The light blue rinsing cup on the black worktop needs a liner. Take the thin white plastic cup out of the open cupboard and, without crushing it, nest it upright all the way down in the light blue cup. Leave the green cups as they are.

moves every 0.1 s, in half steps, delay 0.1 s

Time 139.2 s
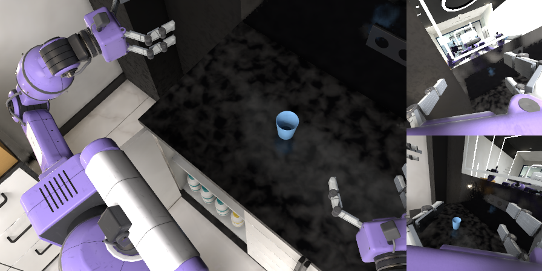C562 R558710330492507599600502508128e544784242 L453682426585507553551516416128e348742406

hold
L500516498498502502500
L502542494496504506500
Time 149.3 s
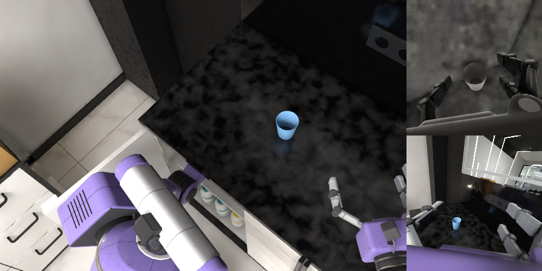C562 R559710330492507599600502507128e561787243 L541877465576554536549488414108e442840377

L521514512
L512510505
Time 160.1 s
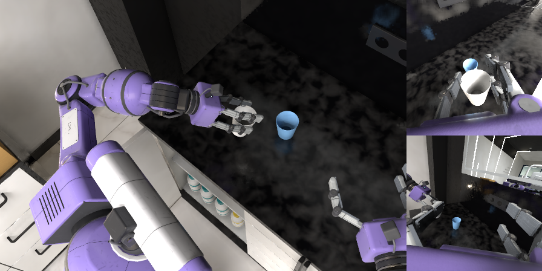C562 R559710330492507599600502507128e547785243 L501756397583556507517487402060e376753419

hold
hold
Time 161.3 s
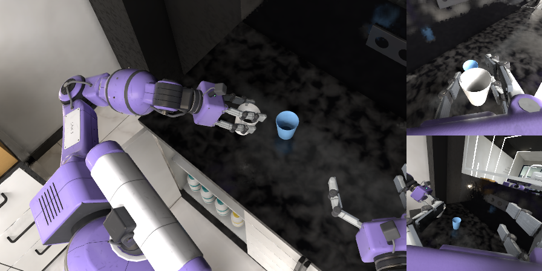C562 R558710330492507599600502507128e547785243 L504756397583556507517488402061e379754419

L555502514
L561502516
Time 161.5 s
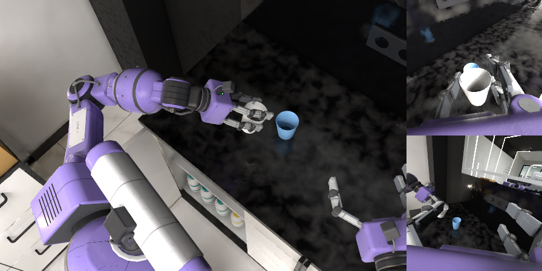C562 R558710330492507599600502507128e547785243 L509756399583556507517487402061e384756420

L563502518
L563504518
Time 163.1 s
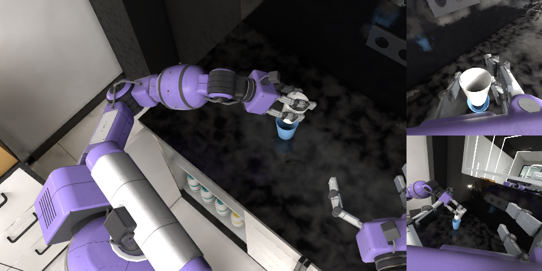C562 R559710330492507599600502508128e547785243 L537760406584554508517487402060e412763420

L488514497503500486500e466524494
L488518497503500484500e463526491
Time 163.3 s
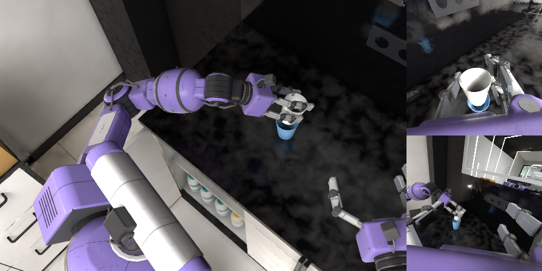C562 R558710330492507599600502508128e547785243 L536762406587549508516488402060e409765419

L488516497503500484500
L488516497503500484500
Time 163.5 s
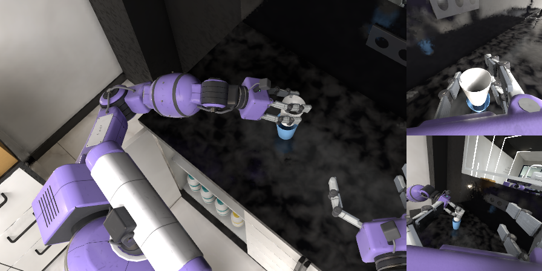C562 R559710330492507599600502508128e547785243 L535763406589545509516488402060e404768418

L490516497503500484500
L490518497503500486500
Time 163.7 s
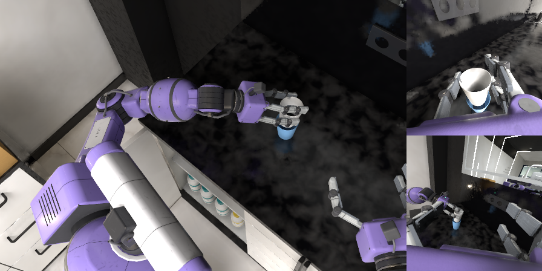C562 R558710330492507599600502508128e547785243 L533765406592539509515488402060e401772417

L492518499503500486500
L494522500503500490500
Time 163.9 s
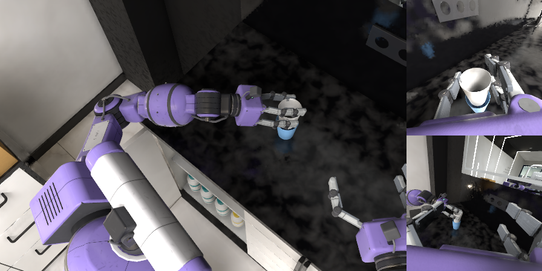C562 R558710330492507599600502508128e547785243 L532767405593535509514488402060e398775415

L494526498502500494500
L498522498
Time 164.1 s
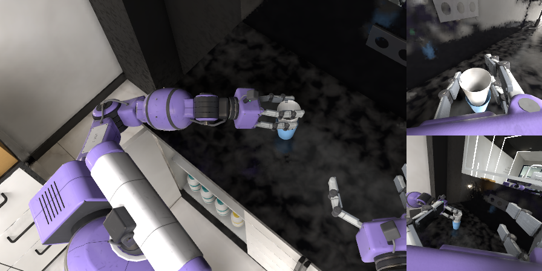C562 R558710330492507599600502508128e547785243 L531769405595531510514489402061e395779413

L500518500
L500512500
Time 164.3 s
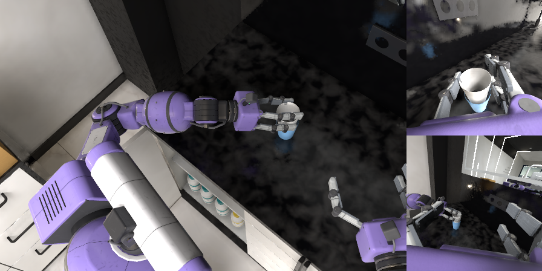C562 R558710330492507599600502508128e547785243 L531772405595530510514489402061e394781412

L500508500
L500504500
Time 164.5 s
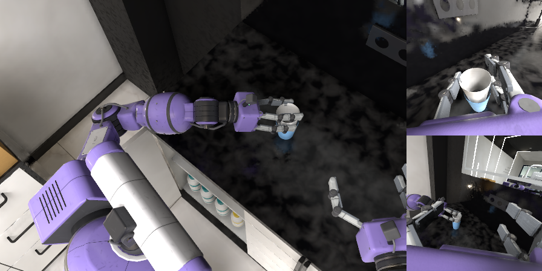C562 R558710330492507599600502508128e547785243 L531773405595530510514489402060e394782412

hold
hold
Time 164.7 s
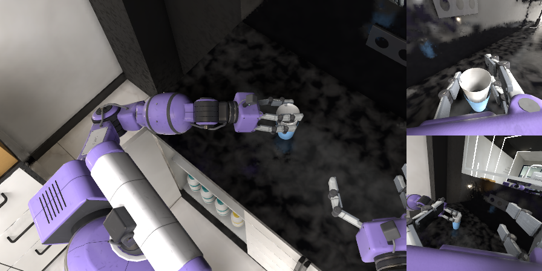C562 R558710330492507599600502508128e547785243 L531773405595530510514489402060e394782412

L500502500500500500505
L500504500500500500509
hold
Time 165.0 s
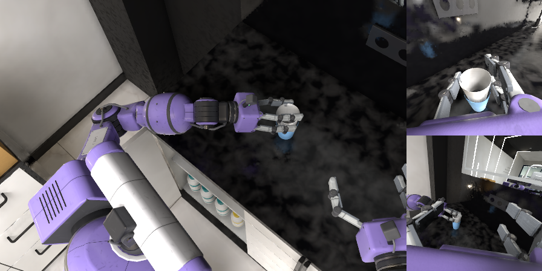C562 R558710330492507599600502508128e547785243 L531773405595530510514489402060e394782411

hold
hold
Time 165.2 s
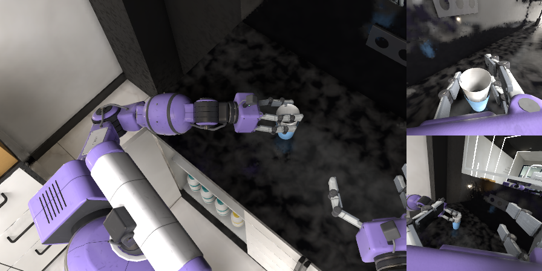C562 R558710330492507599600502508128e547785243 L531774405595530510514489402063e394783411

hold
hold
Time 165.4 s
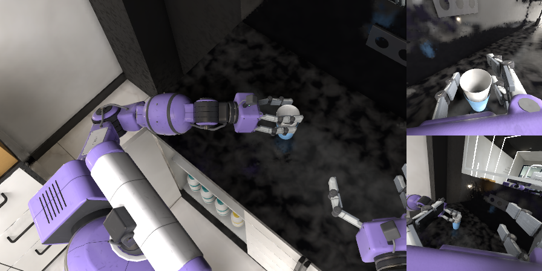C562 R558710330492507599600502508128e547785243 L531774405595530510514489402070e394783411

L500500500500500500508
hold
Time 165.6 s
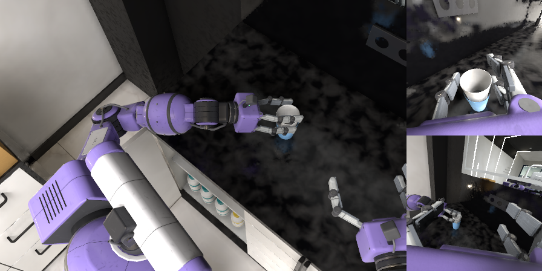C562 R558710330492507599600502508128e547785243 L531774405595530510514489402072e394783411

hold
hold
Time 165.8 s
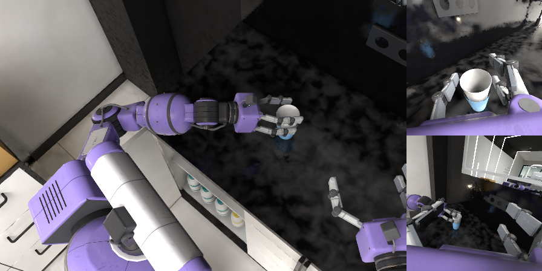C562 R558710330492507599600502508128e547785243 L531774405595530510514489402078e394783411

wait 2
L496496500
L494490498
L492490497
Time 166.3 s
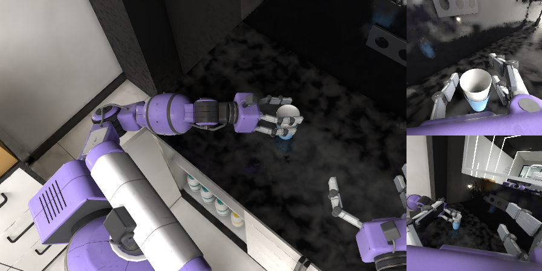C562 R559710330492507599600502508128e547785243 L531773405595530510514489402078e393782411

L494490498
L496494500
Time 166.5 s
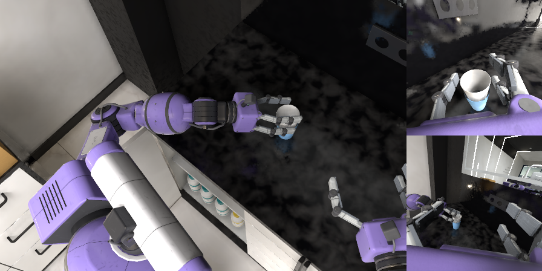C562 R558710330492507599600502508128e547785243 L530773405595530510514489402078e393782412

hold
hold
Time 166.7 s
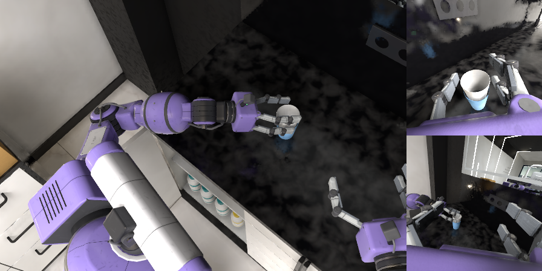C562 R558710330492507599600502508128e547785243 L530772405595530510514489402078e393781412

L500500500500500500484
hold
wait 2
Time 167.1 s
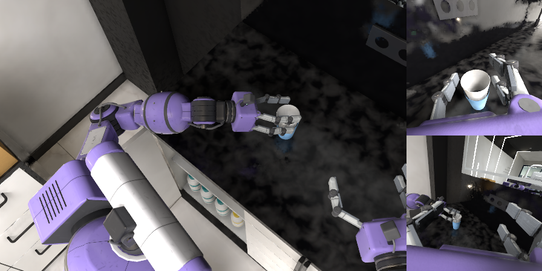C562 R558710330492507599600502508128e547785243 L530772405595530510514489402078e393781412

hold
hold
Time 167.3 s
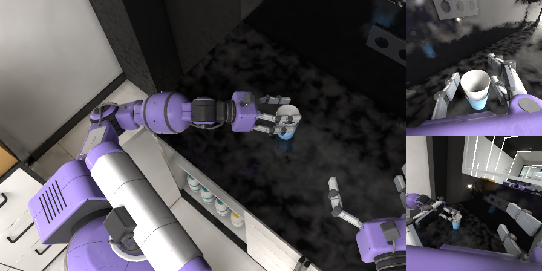C562 R558710330492507599600502508128e547785243 L530772405595530510514489402066e393781412

L500502500500500500497
L500504500
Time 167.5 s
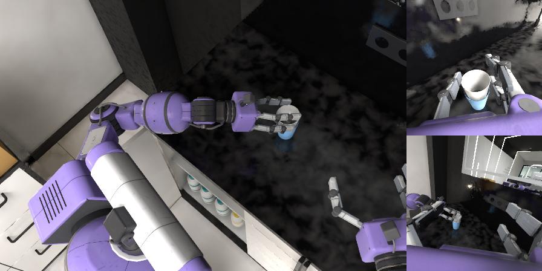C562 R558710330492507599600502508128e547785243 L530772405595530510514489402062e393781412

L500506500
L500508500
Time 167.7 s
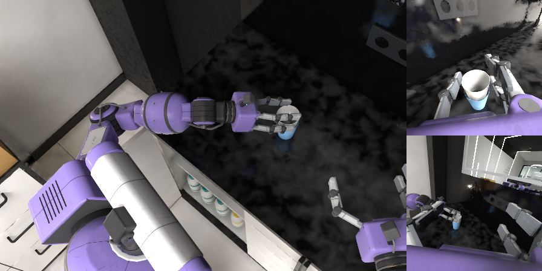C562 R558710330492507599600502508128e547785243 L530772405595530510514489402061e393782412

L500510500
L500510500
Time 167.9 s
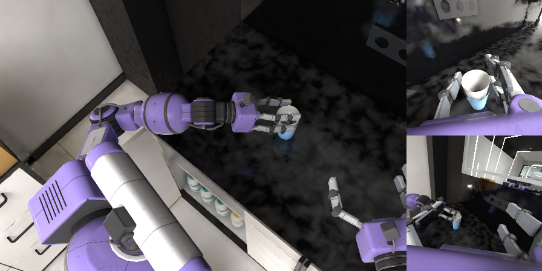C562 R558710330492507599600502508128e547785243 L530772405595529510514489402061e392782412

L500510500500500500496
L502510500500500502509
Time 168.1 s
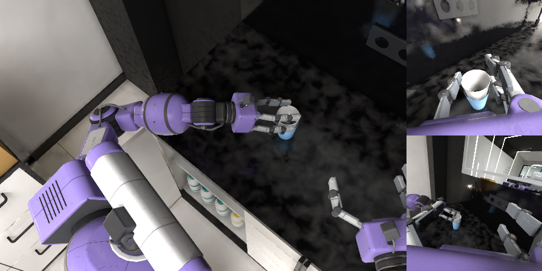C562 R558710330492507599600502508128e547785243 L530772405595529510514489402062e392782411

L502508500
L502508500498500502490
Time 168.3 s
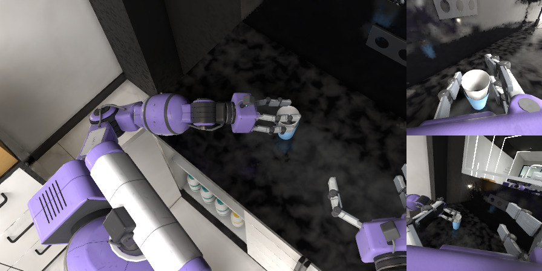C562 R558710330492507599600502508128e547785243 L530773405595529510514490401061e392783411

L500506500498500500514
L500506500
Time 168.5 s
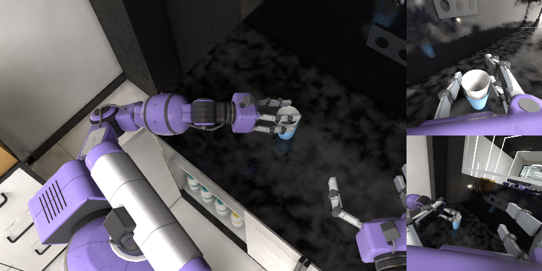C562 R558710330492507599600502508128e547785243 L530773405595529510514489402061e392782411

hold
hold
L500504500500500502503
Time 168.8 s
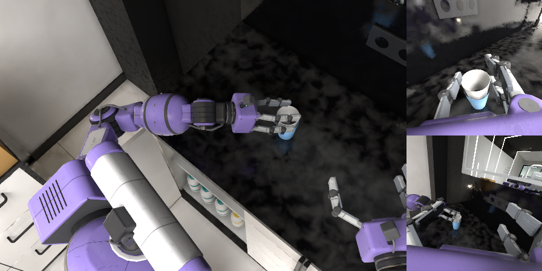C562 R558710330492507599600502508128e547785243 L530773405595529510514489402061e392783411

Le500492504
L502504500498500500495
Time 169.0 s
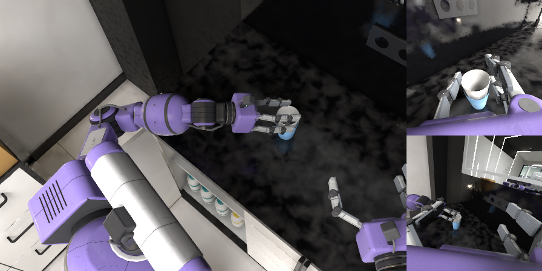C562 R558710330492507599600502508128e547785243 L530773405595529510514489402062e392783411

hold
hold
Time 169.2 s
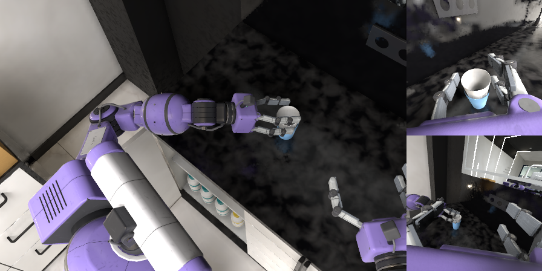C562 R559710330492507599600502508128e547785243 L530774405595530510514489402070e392782411

L500500500500500500524
hold
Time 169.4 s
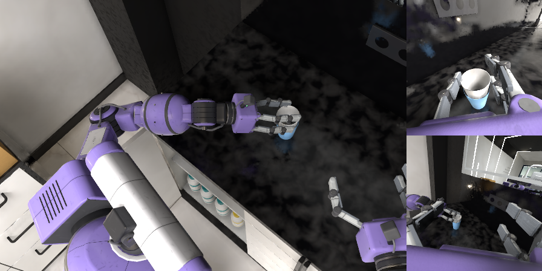C562 R558710330492507599600502508128e547785243 L530774405595529510514489402062e392782411

hold
hold
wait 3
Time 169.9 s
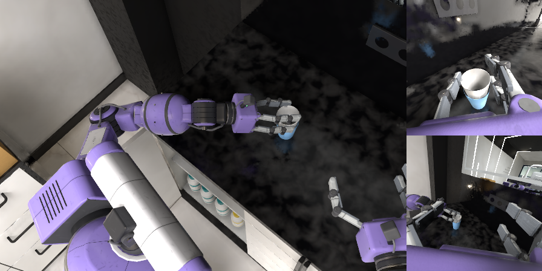C562 R558710330492507599600502508128e547785243 L530774405595529510514489402063e392782411

hold
L500500500500500500532
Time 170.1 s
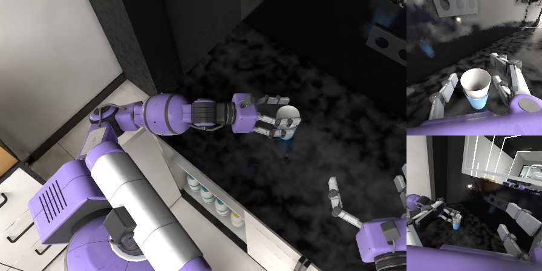C562 R558710330492507599600502508128e547785243 L530774405595530510514489402086e392782411

L490494499
L474486496500500500535
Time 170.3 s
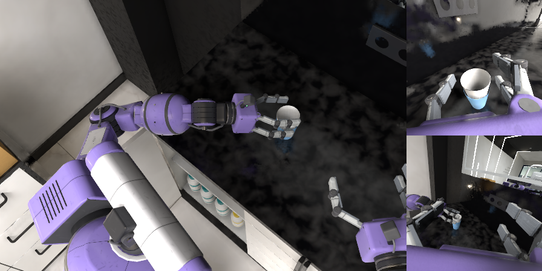C562 R559710330492507599600502508128e547785243 L530774405595530510514489402100e392782411

L458476495
L448470494
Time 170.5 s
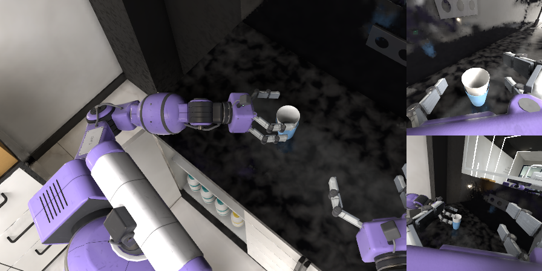C562 R559710330492507599600502508128e547785243 L526772404595529510514489402128e390781412

L448466492499502508500
L451464491497502518500
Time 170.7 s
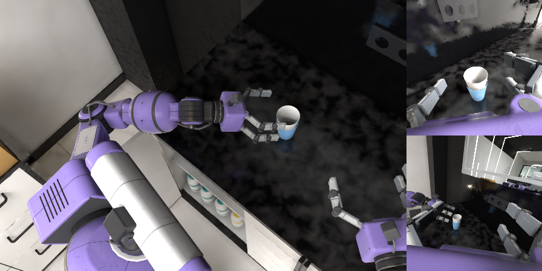C562 R558710330492507599600502508128e547785243 L520768404595530510514489402128e385779412

L451460491494502524500e472404530
L449456490494504526500e474398526
